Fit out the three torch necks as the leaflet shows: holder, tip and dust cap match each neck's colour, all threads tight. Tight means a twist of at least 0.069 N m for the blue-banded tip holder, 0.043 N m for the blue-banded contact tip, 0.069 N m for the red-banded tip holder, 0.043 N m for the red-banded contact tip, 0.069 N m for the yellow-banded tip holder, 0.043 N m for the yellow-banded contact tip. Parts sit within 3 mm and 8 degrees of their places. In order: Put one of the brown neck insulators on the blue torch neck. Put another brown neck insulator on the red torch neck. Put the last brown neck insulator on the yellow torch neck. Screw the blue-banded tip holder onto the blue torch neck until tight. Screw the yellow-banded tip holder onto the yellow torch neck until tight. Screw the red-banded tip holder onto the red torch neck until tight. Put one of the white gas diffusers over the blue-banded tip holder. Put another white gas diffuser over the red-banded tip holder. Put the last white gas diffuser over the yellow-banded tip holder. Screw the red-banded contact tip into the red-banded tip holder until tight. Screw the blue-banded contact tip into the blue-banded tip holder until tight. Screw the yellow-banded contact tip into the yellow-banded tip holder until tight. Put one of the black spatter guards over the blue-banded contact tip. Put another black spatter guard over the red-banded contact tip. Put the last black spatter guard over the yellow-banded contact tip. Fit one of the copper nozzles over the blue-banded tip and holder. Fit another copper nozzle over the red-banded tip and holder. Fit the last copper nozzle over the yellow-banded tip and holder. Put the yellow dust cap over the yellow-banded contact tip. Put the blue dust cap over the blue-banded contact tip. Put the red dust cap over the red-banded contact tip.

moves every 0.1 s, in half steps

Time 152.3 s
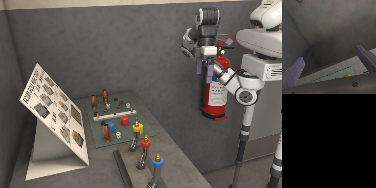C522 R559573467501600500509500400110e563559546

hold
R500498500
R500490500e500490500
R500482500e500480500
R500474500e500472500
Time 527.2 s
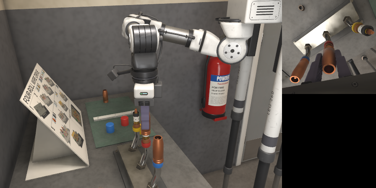C522 R499580387500600500505500600026e494524478

R500526500e496522500
R500520500e498510501
R500518500
R500518500
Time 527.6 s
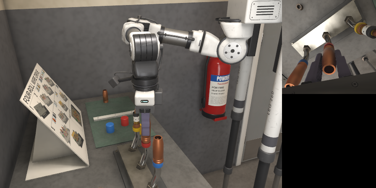C522 R499585387500600500505500600026e494527478

R500518500
R500518500
R500518500501500497500
hold
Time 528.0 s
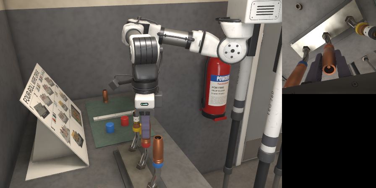C522 R499586387500600501505499600026e494528478

R500506500
R500502500
R500498500
R500496500
hold
R500494500
hold
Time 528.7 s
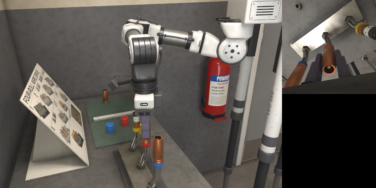C522 R499586387501600501505499600026e494528478

hold
R500496500500500500511
hold
hold
hold
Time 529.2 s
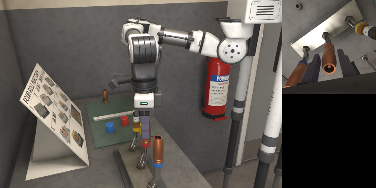C522 R499586387501600501505499600037e494527478

R501486502
R500462500
R498432501
R498408501
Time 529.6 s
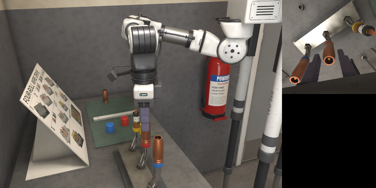C522 R499580387501600501505499600037e495523478

R493412519500496500500
R482438550500492500500e513484542
R470470578500486500500
R464498594500480500500
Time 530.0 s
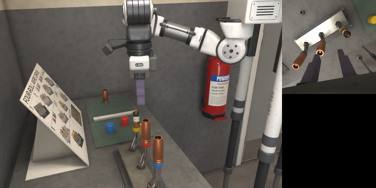C522 R495564397501600500499500600037e498519487

R462516599500476500500
R462524599500474500500
R462526599500474500500
R462526599503474501500e543508584
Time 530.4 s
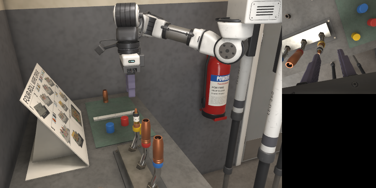C522 R487568419501600500480500598037e504525507

R464526598503474501500e547504577
R464524598500476500500e547518573
R462526599500476500500
R462526599500474500500
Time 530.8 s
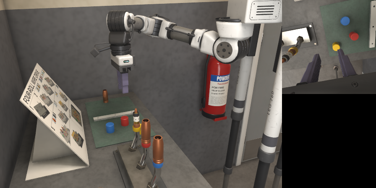C522 R479573440501600500462500592037e515529523

R462526599503474501500
R462526599503474501500
R462526599500474500500
R462526599500474500500
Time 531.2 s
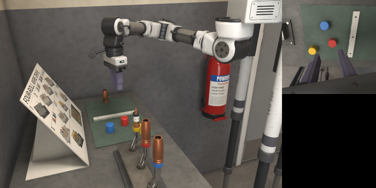C522 R471579462501600500444500583037e525535534

R462524599500474500500
R462524597501476502500e534524526
R462526597501476502500e533524524
R462526599502474499500e526522519
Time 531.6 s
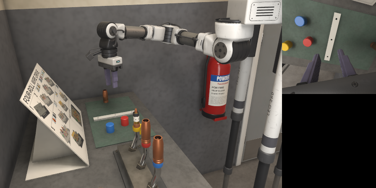C522 R463585483500600500430501571037e533540540

R462526599502474499500e519514513
R464528598501474502500e516512510
R464528598501474502500
R462528599500474500500
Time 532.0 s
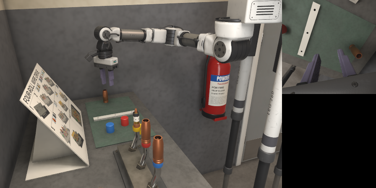C522 R456590502501600500419501558037e537543543

R464532594502474499500
R467540586503474501500
R474544567501478502500
R484544541500482500500
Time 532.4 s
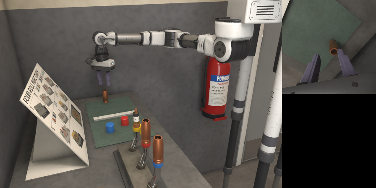C522 R448599524501600500408501540037e537546542

R491532518500488500500
R496516506
R500504500
hold
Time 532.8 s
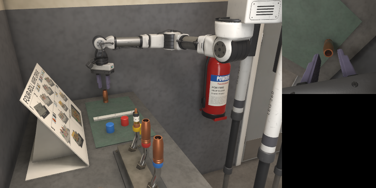C522 R447603526501600500406501535037e536548542

hold
hold
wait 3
R501514497
R501528497
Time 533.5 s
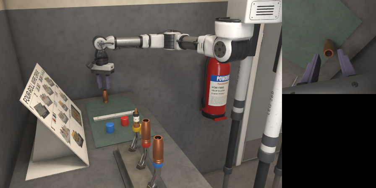C522 R447604526501600500406501535037e536548542

R502536499
R500536500
R500534500
R500532500
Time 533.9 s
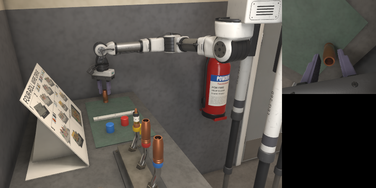C522 R447612526501600500406501535037e536552542

R500528500
R500520500
R500510500
hold
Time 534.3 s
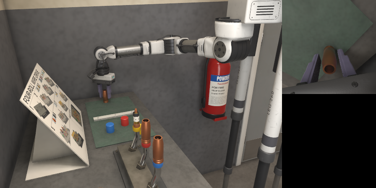C522 R447616526501600500406501535037e536554542

hold
R500500500500500500492
hold
hold
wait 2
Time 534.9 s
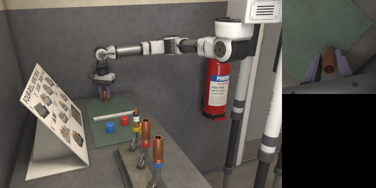C522 R447616526501600500406501535029e536554542

R500500500500500500492
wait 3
R500500500500500500492
hold
hold
R501474497
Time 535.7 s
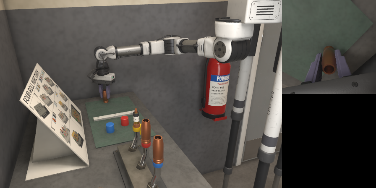C522 R447616526501600500406501535026e536554542

R504446489e502480504
R514428465e505472506
R523426436500500500500e504472505
R530434418
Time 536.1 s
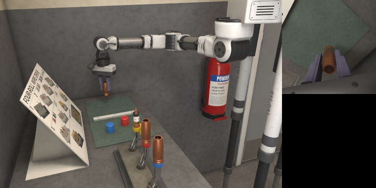C522 R451601516500600500406500535026e537549543

R535446409500500500500
R538456403
R538458401
R537460399
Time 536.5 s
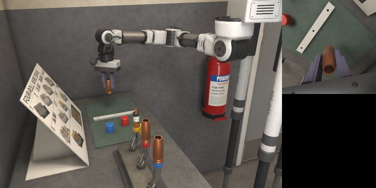C522 R459591495500600501406500535026e536544542

R538462401
R539462400
R539462400
R538462401e465462472
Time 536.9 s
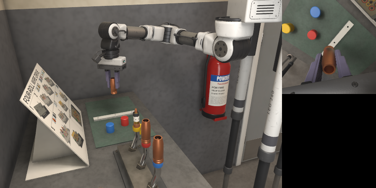C522 R467583473500600501406500535026e530539538

R538462401e465446468
R538462401e463448462
R538462401
R538462401
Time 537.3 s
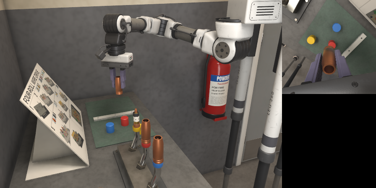C522 R475575452500600501406500535026e522529530

R538462403
R537462403
R538462401
R538464401
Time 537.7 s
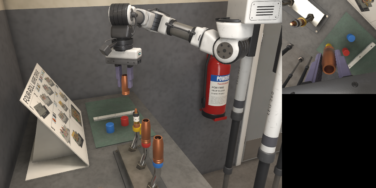C522 R482567433500600501406500535026e512522517

R538470401
R537484403
R534502411
R522522439
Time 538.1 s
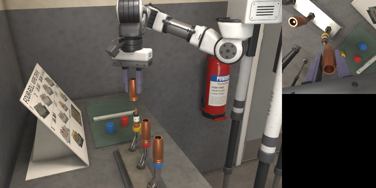C522 R491565410500600501406500535026e504516501

R512534470
R505526491
hold
hold
R500500500
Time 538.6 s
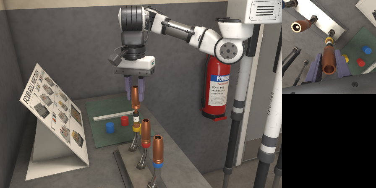C522 R492569408500600501406500535026e502518498

R500502500
R500510500
R500520500
R498528501
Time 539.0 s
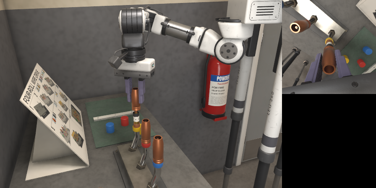C522 R492571408500600501406500535026e502519498

R498530501
R500532500
R502534499
R502534499
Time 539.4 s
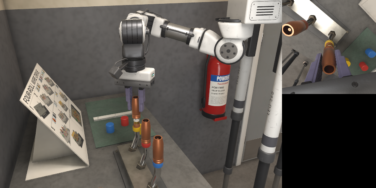C522 R492577408500600501406500535026e501522498

R500532500
R500524500
R500520500
R502518499
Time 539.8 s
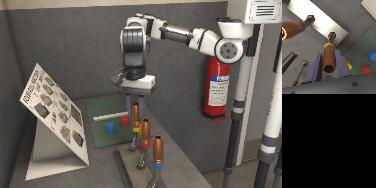C522 R492584408500600501406500535027e500524498

R502518499
R499516498
R499520498
hold
